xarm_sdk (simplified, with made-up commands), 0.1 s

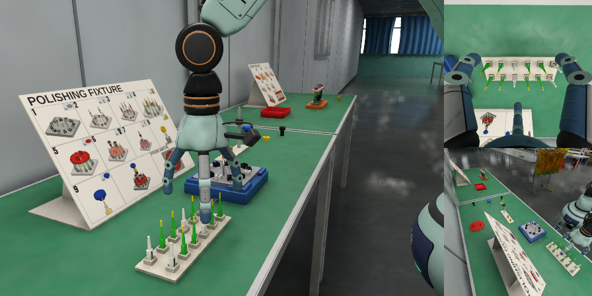R 423 172 100, 0 0 -100, 51 86 0, 135, tips 0 -76 147, 65 38 147, -65 38 147. Base. Camera 174 649 347, 39 -88 -29, -91 -41 0
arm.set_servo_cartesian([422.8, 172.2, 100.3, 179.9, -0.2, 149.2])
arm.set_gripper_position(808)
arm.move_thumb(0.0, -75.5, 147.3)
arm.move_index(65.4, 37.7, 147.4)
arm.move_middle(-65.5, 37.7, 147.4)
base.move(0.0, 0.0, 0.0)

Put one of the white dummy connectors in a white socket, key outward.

arm.set_servo_cartesian([433.9, 169.8, 99.4, 180.0, 0.0, 148.9])
arm.set_gripper_position(718)
arm.move_thumb(0.0, -67.0, 146.6)
arm.move_index(56.8, 32.9, 146.7)
arm.move_middle(-56.8, 32.9, 146.7)
